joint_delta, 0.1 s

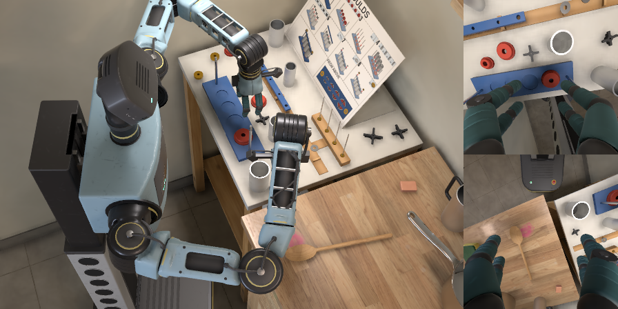R joints 85 17 -65 100 89 -114 -8, 411 -18 251, 0 0 -100, 0 100 0, 112, tips 19 -66 131, 19 66 131, -19 66 131, -19 -66 131. L joints 63 86 -61 135 -90 92 -30, 340 297 146, 0 0 -100, 19 -98 0, 55, tips 19 36 131, 19 -35 131, -19 -36 130, -19 36 131. Torso joints 755. Base. Camera 271 -752 1550, 1 53 -85, 100 -1 0

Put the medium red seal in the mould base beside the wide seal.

L457547472393475429193501t500501500i500500500m500499500r500500500 B500500500
